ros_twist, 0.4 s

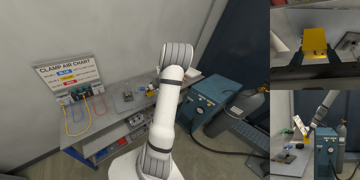R 555 -273 135, 48 5 -87, -11 99 0, 56. Camera 1 118 727, 69 -29 -66, -39 -92 0

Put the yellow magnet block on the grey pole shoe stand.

twist: {linear: {x: 0.023, y: 0.084, z: 0.086}, angular: {x: 0.01, y: -0.01, z: 0.67}}
gripper: {position: 0.046}
